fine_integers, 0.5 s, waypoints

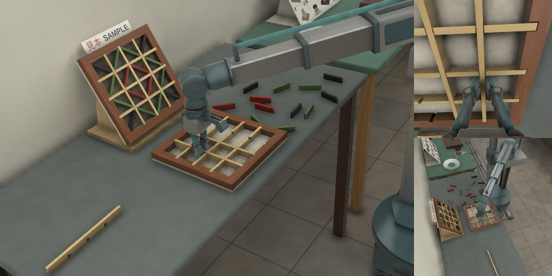R 659 -529 23, 0 0 -100, 100 1 0, 11. Camera 1592 309 910, -63 -54 -56, -61 79 -9
65938,-52867,2261,-22141,-22254,-28,1109

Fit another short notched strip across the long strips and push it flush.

66035,-52893,3138,-22141,-22254,-10,1366
